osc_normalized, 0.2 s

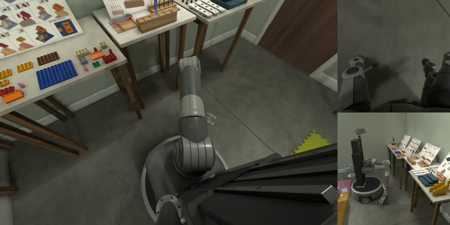R 382 -386 133, 1 -37 -93, -77 -60 23, 152, tips 0 -92 176, 30 125 157, 0 90 178, -30 124 157. Base. Head -25 60. Camera 1 128 1205, 45 -21 -87, -42 -91 0

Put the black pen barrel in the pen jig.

[-0.022, 0.135, -0.095, 0.091, -0.059, -0.362, -1.00, 0.000, 0.000, 0.000, 0.000, 0.000, 0.000, 0.000, 0.000, 0.000, 0.000, 0.000, 0.000, 0.000, 0.000, 0.000, 0.000, 0.000]
